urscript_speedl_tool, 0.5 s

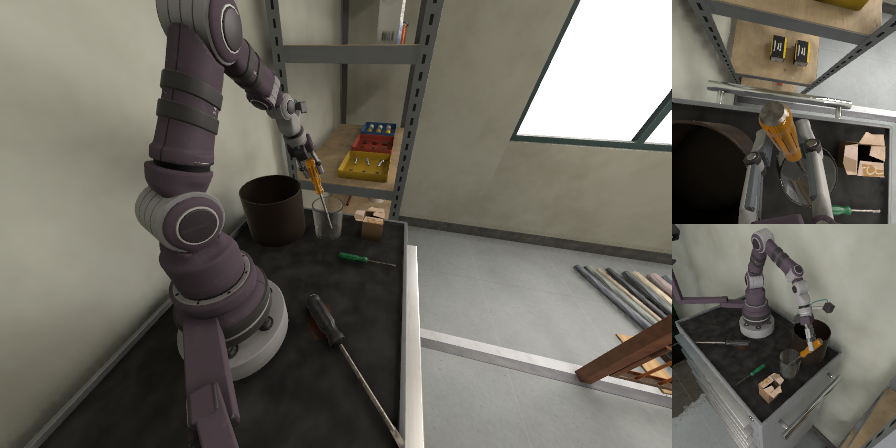R -59 242 535, 22 86 47, 95 -29 9, 24. Camera 1360, 0 61 79, 100 0 0

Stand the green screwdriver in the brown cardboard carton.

speedl(in_tool([0.000, 0.000, 0.001, 0.00, 0.00, 0.00]), a=5)
rq_move(114)
